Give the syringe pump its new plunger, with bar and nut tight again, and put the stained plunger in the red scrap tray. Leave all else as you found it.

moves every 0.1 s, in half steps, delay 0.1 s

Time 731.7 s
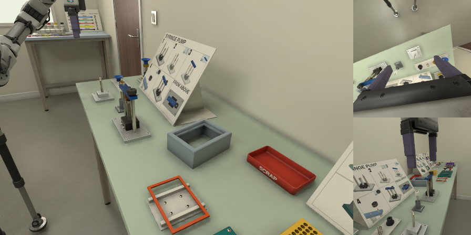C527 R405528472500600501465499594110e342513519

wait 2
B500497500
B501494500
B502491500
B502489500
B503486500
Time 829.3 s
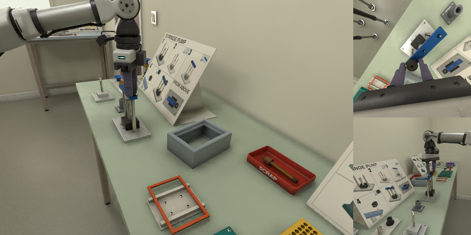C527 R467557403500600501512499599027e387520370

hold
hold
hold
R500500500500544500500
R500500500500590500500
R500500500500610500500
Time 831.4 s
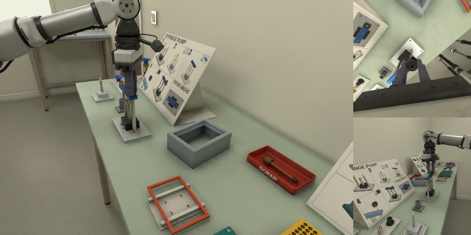C527 R468557403500600500472500404026e388526373

R498500501502600499500e497494497
R498500501502588499500e496492495
R498500501500582500500
R498500501500580500500e502512506
R498500501500582500500e498492496
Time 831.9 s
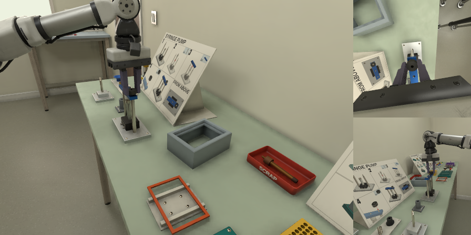C527 R467557403500600500411500454026e387527373

R500500500500578500500
R500500500500550500500
hold
hold
hold
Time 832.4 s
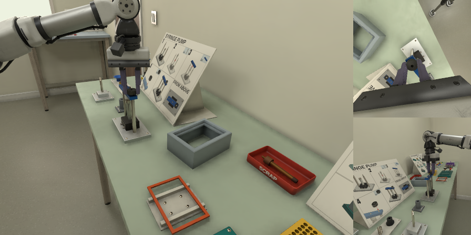C527 R467557403500600501401500487026e387526373

R499500498500504500516
hold
hold
R500500500
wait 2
R500492500
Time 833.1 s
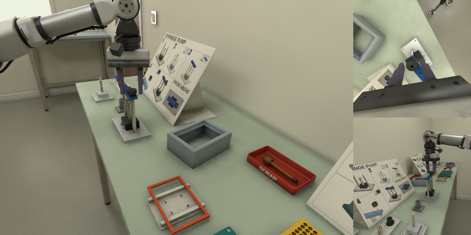C527 R467557403500600500401500489042e387527373

R500474500
R497450499
R491426499
R475418502
R451428503e485480485
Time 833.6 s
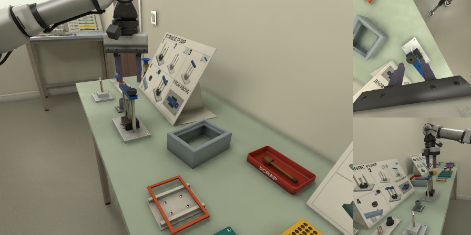C527 R465544403500600501401500489042e389520371

R441450505e472494486
R450472504
R468488503
hold
hold
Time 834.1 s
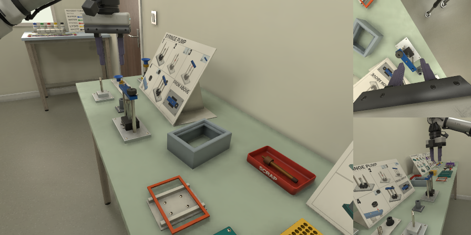C527 R455536404500600501401500489042e384519368

hold
R500500500
hold
hold
hold
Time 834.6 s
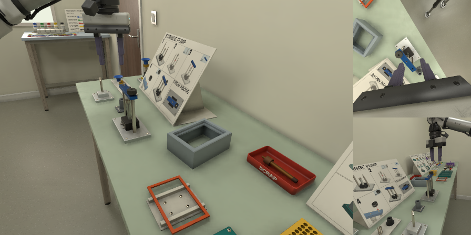C527 R455536404500600501401500489042e384519368

hold
hold
hold
hold
hold
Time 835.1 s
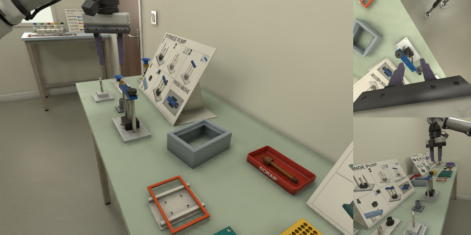C527 R455536404500600501401500489042e384519368

done
